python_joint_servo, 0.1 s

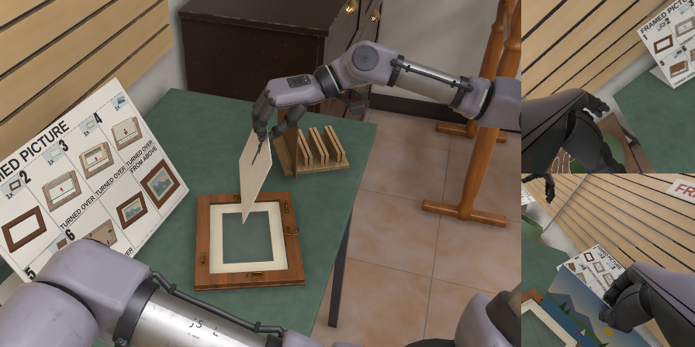R joints -2 8 105 43 -46 -42, 528 -213 1072, 43 19 -88, 75 48 47, 0, tips 15 40 124, 21 54 124, 5 51 126, -11 50 121, -28 49 110. L joints 22 23 85 23 -70 -2, 593 425 1120, 0 0 -100, -100 0 0, 96, tips 15 12 123, 26 -105 124, 5 -106 125, -16 -106 122, -40 -102 103. Torso joints 713. Camera 247 604 1667, 26 -74 -62, -94 -33 -1
right.servo_j([-0.038, 0.136, 1.831, 0.749, -0.805, -0.731])
right.gripper.move(0.000)
right.move_thumb(0.015, 0.040, 0.124)
right.move_index(0.021, 0.054, 0.124)
right.move_middle(0.005, 0.051, 0.126)
right.move_ring(-0.011, 0.050, 0.121)
right.move_little(-0.028, 0.049, 0.110)
left.servo_j([0.384, 0.393, 1.480, 0.403, -1.225, -0.037])
left.gripper.move(0.096)
left.move_thumb(0.015, 0.012, 0.123)
left.move_index(0.026, -0.105, 0.124)
left.move_middle(0.005, -0.106, 0.125)
left.move_ring(-0.016, -0.106, 0.122)
left.move_little(-0.040, -0.102, 0.103)
torso.move(0.713)

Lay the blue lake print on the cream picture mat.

right.servo_j([-0.037, 0.072, 1.758, 0.792, -0.731, -0.848])
right.move_thumb(0.016, 0.049, 0.121)
right.move_index(0.021, 0.050, 0.123)
right.move_middle(0.005, 0.048, 0.124)
right.move_little(-0.028, 0.049, 0.109)
left.servo_j([0.384, 0.393, 1.480, 0.404, -1.225, -0.037])
